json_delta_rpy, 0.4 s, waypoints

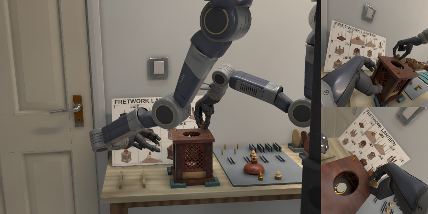R 486 -44 187, 0 0 -100, 99 -13 0, 17, tips 15 30 124, 24 62 126, 5 63 125, -10 43 56, -22 42 51. L 502 166 144, -35 -80 -49, -84 51 -22, 51, tips 15 -14 125, 24 -80 126, 6 -80 126, -10 -40 66, -21 -39 59. Base. Camera -661 887 581, 82 -53 -21, -54 -84 -3

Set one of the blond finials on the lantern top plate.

{"right": {"position": {"x": -0.5, "y": -0.9, "z": -0.6}, "rotation": {"roll": 0.0, "pitch": 0.0, "yaw": -38.7}, "grip": 0.02, "thumb": {"thumb_x": 1.9, "thumb_y": 19.2, "thumb_z": -6.0}, "index": {"index_x": -2.5, "index_y": -11.4, "index_z": -3.7}, "middle": {"middle_x": 0.0, "middle_y": -9.8, "middle_z": -4.0}, "ring": {"ring_x": 0.3, "ring_y": -0.4, "ring_z": 0.0}, "little": {"little_x": 0.7, "little_y": -0.9, "little_z": 0.8}}, "left": {"position": {"x": 0.7, "y": -1.0, "z": 0.3}, "grip": 0.54, "thumb": {"thumb_x": -0.1, "thumb_y": -0.2, "thumb_z": 0.0}, "index": {"index_x": 0.0, "index_y": -0.2, "index_z": 0.0}, "middle": {"middle_x": -0.1, "middle_y": 0.1, "middle_z": -0.1}, "ring": {"ring_x": 0.0, "ring_y": -0.1, "ring_z": 0.0}, "little": {"little_x": 0.2, "little_y": 0.1, "little_z": 0.0}}, "base": {"forward": 0.2, "left": -0.3, "turn_left": 0.0}}
